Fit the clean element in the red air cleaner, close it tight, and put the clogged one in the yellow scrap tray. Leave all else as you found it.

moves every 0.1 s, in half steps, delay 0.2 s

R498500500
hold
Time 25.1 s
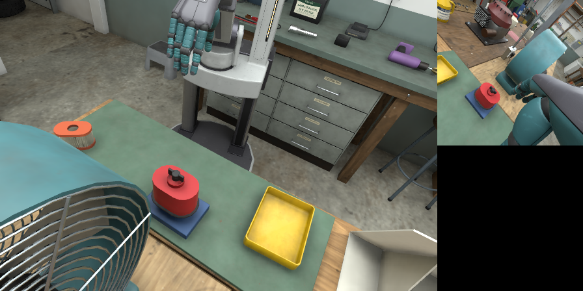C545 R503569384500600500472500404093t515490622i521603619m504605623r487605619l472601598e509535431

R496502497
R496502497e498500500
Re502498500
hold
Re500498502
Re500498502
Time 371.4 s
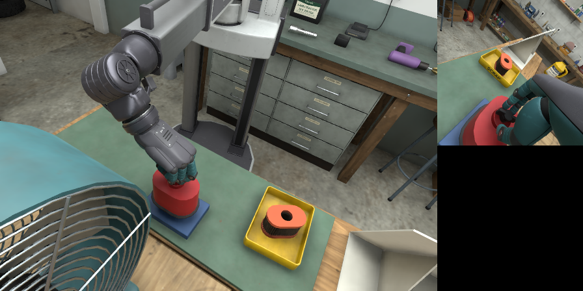C545 R496614341500600500594500465022t516526622i524563623m506563623r491531578l482532570e476564372

Rt499505500i500496499m500495500
R498500500t500505500i500503501m500500499
Rt500505500m500501499
Rt500503500
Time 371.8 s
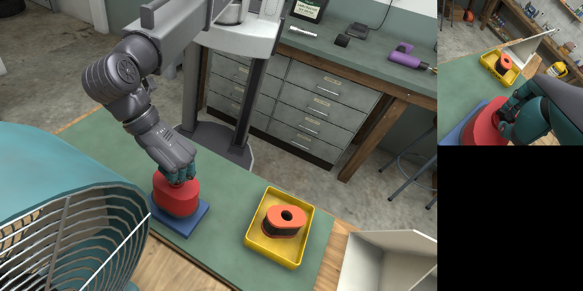C545 R496614341500600500594500465013t515532622i524560622m506560624r491531578l482532570e476564371

Rt501508497i499497499m500492498r500500498l501500499
Rt501512495i499493499m499489497r500499496l502499496
Rt501512495
Rt501514495i499494499m499489496r500499496l502499496
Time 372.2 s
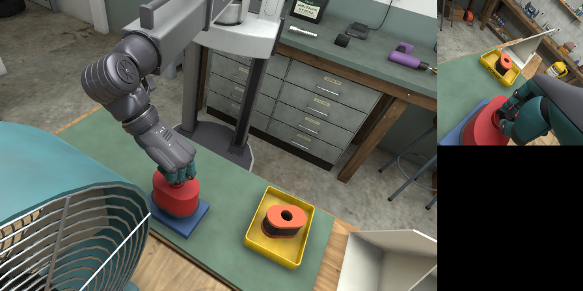C545 R496614341500600500594500465011t515534622i524561622m507560623r491531577l482532569e476564372

Rt501517493i499494498m500489495r500499496l501499496
Rt502520492i499493498m500488495r500499496l501499496
Rr500499496l501499496
Rr500499496l501500497
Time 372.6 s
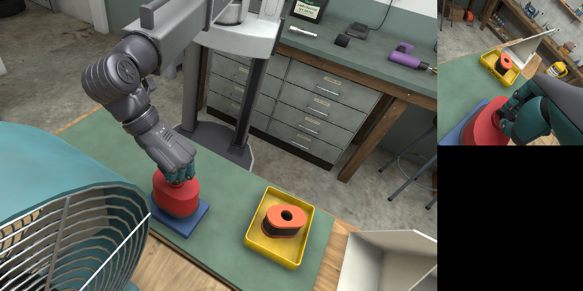C545 R496614341500600500594500465009t516535622i524559622m507558623r492530572l483530563e476564371

R500500500500504500500t501519492i498493498m499488494r500499496l501500497
R500500500500510500500t501520491i498492498m499487494r500499496
R500500500500520500500t501519492i498493498m499488494r500499496l500501498
R498498500500530500500r500500496
R498498500500536500500r500500496l500501499
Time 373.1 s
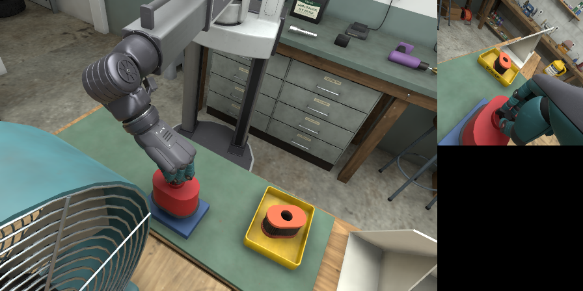C545 R496614341500600500592500460009t516535622i523559622m507558623r492528569l484530559e476564373

R498498500500538500500
R500498500500538500500
R500498500500538500500
R500498502500538500500
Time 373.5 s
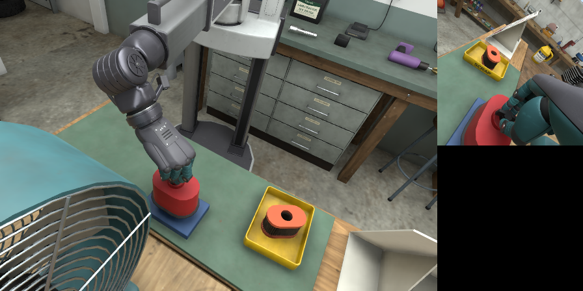C545 R496614341500600500579500438009t515534622i523559622m507558623r492528566l483531557e479564380

R500498502500538500500t502523490i499492498m499487494r500501497
R498498500500536500500t503525488i499491497m499485492
R498498500500536500500t504527486i498489496m499483491
R498498502500538500500i498490497
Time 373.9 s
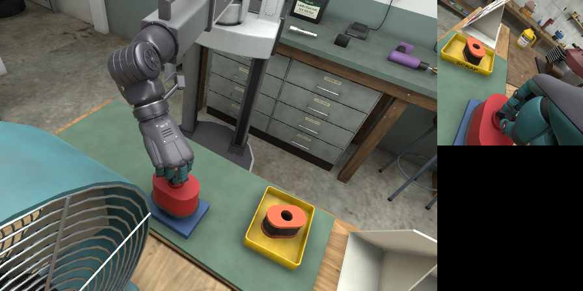C545 R496614341500600500559500419009t514535622i523559622m507559623r492529565l483531557e484564386

R500498502500538500500t504525488i498492497m496484492
R500498502500538500500t505527487i498491498m495483492
R500498502500538502500t507527486m495482490
R498498502500538502500
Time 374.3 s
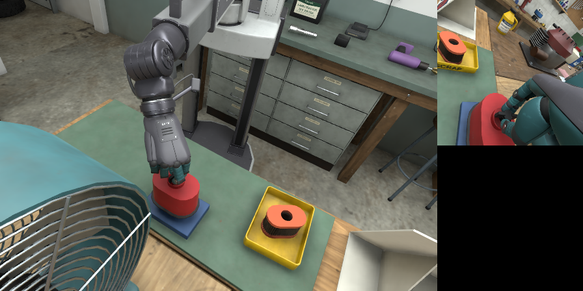C545 R496614341501600500535500406009t513535621i524558622m509559623r492529564l483531557e489564391

R500498502500536500500t507527487i498490497m495481490
R500498502500538500500
R500498500500538500500
R500498500502538500500
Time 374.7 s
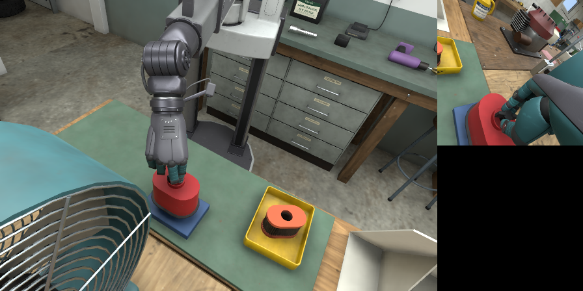C545 R496614341501600500509499400009t513535621i524558622m510559623r492529564l483531557e495564394

R500498500502538500500t508528486i498491497
R500498500500538500500
R500498500500538500500
R500498500502538500500
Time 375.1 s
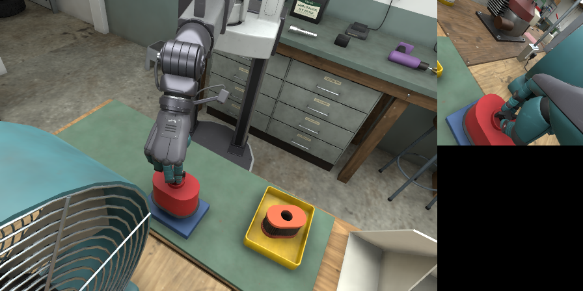C545 R496614341501600500481500402009t514535621i524558622m510559623r492529564l483531557e502564394

R502498500502536502500
R502498500502536502500
R500498500500538500500
R500498500500538500500t507528486m495480490
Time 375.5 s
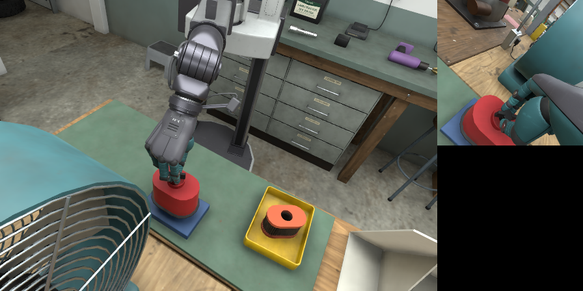C545 R496614341500600500455500411009t515535621i524558622m510559623r492529564l483531557e508564393

R500498500502538500500
R502498500502534500500
R500498500502526500500t506528486m497482491
R500498500500518500500
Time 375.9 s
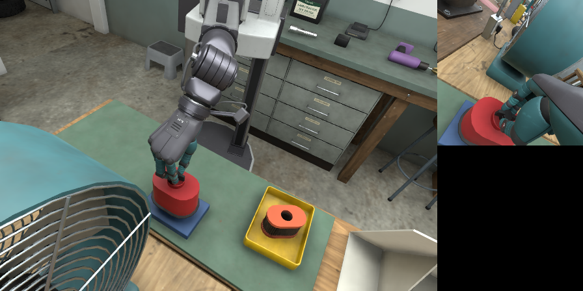C545 R496614342500600500433500426008t516535621i524559622m507558623r492529564l483531557e514564389

hold
hold
hold
R502498498502508498500
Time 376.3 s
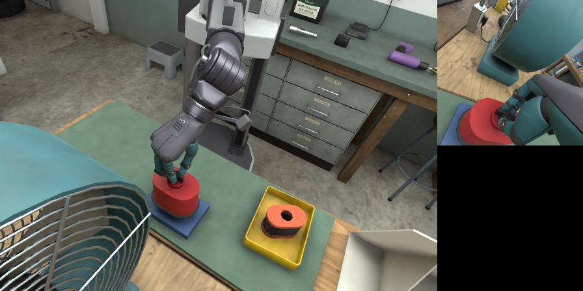C545 R496614342500600499425499434009t518535622i524559622m509558623r492529564l483531557e515564388

R500498498502518498500
R501498496502522500500t504528486m496482490
R501498496500522500500
R500498498500522500500
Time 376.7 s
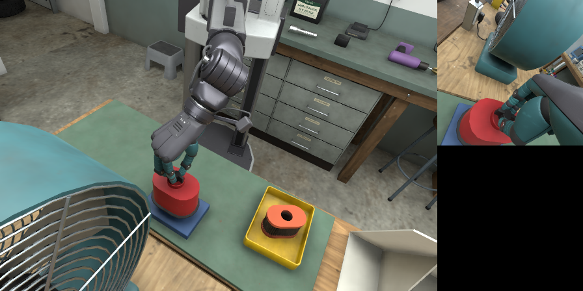C545 R496614342500600500420500440009t518535622i524559622m509558623r492529564l483531557e517564386

R498498500502524500500t503527486m501487493
R496498499502524498500t501524488i498491497m502491495
R496498499500524498500t499520491i498492498m502492496
R498498500500522500500t499523489i498490497m501489494
